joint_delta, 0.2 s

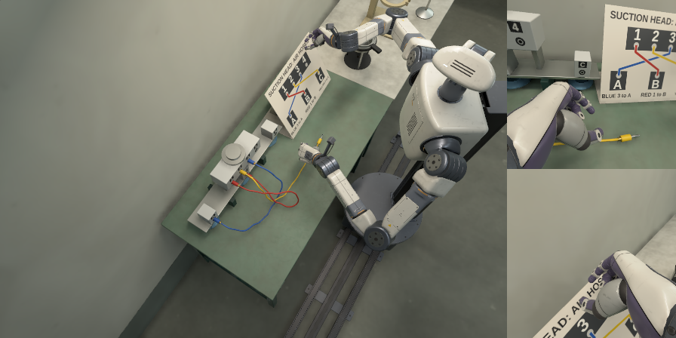R joints 14 72 -8 135 21 -100 139, 499 -440 326, 77 1 -64, 0 -100 0, 16, tips 15 25 124, 15 69 125, 6 44 74, -10 40 66, -21 39 60. L joints 31 32 -53 110 49 -48 51, 476 -31 120, -21 -64 -74, -95 32 0, 16, tips 15 -25 124, 15 -69 125, 6 -43 74, -10 -40 66, -21 -39 59. Torso joints 748. Base. Camera 593 781 1549, 8 -44 -90, -100 -5 -7

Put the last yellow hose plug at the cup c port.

R499500501500500500500499t500500499i500499500m500500500l500500500 L510485463455565531412499t500500500i500500500m500500499r500500500l500500500 B500500500
